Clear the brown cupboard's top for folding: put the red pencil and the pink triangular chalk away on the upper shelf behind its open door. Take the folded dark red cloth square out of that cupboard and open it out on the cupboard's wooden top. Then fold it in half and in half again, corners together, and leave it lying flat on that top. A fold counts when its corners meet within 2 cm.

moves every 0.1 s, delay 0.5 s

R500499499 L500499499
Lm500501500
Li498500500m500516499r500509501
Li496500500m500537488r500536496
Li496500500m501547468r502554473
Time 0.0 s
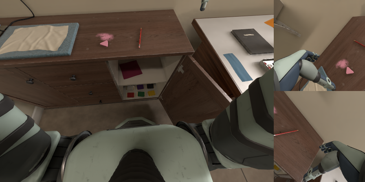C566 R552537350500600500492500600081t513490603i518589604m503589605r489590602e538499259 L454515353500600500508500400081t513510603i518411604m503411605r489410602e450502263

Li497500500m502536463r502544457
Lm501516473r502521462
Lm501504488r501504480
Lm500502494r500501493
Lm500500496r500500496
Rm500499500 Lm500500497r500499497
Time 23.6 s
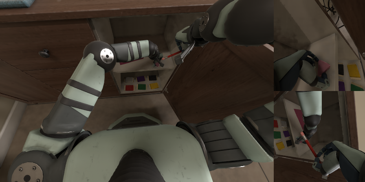C566 R546566324539591514466500594000t515530591i516546592m505537556r492535550e590510262 L536628362500600500435500424028t512489591i513433592m505463559r492466553e472551299

R499505500500501500500 L475479480500495500500
R499506501500502500500 L468483473500494500500
R499507502 L464486467500493500500
R499508503500502500500 L460487465500492500500
R499508503 L459487465499492500500
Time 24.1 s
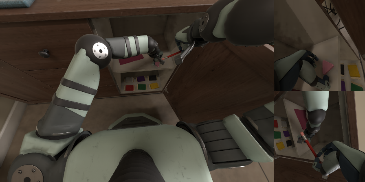C566 R546567323538591514466500594000t515530591i516546592m505537556r492535550e590510262 L534621361501600500437500423036t512494594i512428595m505463562r492466555e470546299

R499509504500502500500 L457487466499491500500
R499512505501502500500 L455487468499491501500e464479483
R498520508501503500500 L454488470499491501500
R495530511502505500500 L454489472499490500500
R492539517503507500500 L454490475500490500500
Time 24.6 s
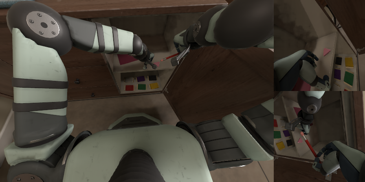C566 R546570325539591512469500595000t515530591i516546592m505537556r492535550e589510264 L516613346501600501447501415036t512494594i512428595m505463562r492466555e454529294

R491544521503508501500e465503534 L454490478500490500500
R491547524504508501500e461508537 L455490480499489501500
R493549526505509501500e459515539 L458490481499489501500
R494546529505509501500t500504497e456517536 L465491484500491500500
R495540534505510501500t500505497i501496498e459521533 L472493488500493500500
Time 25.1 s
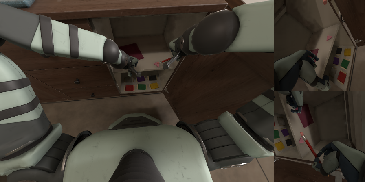C566 R545582330540591512475498597000t515530591i516546592m505537556r492535550e585511271 L493607330501600500462501408036t512494594i512428595m505463562r492466555e435517285

R495532541506511500500m500501499r500501499e464527532 L482495492500495501500
R496526547506512500500i501495497m500501498r500501498 L491498496
R497519550506512500500 L497499499499499500500
R497515552506512500500m500500498r500501498
R498513553504512500500 L500499499500500500500
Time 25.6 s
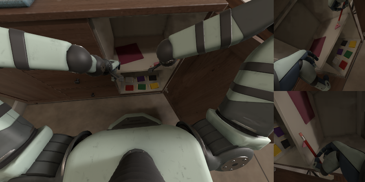C566 R541606344540591511491492599000t514530591i516546592m505537556r492535550e565516290 L472602321501600500479501402036t512494594i512428595m505463562r492466555e419512272

R500512554502512500500
R500510550500511501500
R499508543499509501500e467540509
R499505537499508500500e464543504
R499504532499506500500e467549502
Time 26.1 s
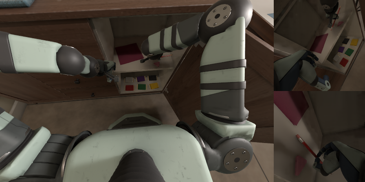C566 R540618369543590511513482598000t514530590i516546592m505538554r492536547e549531305 L468602320501600499482500402036t512494594i512428595m505463562r492466555e416511268

R500505525499504501500e477554501
R499504517e485544500
R499503509t501503499i500497498r500499501
R499501504t501502499m500500502r500499502
Rm500500503r500499503
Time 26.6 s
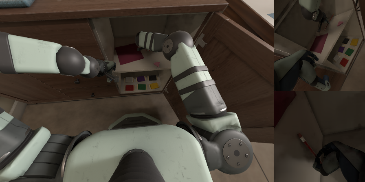C566 R540623392544590501531484594000t514530590i516546592m505538553r492536547e533552311 L468602320501600500482500402036t512494594i512428595m505463562r492466555e416511268

Rt500502499i500499500
Ri500499500m500500502
hold
Rt500502499i500498499
hold
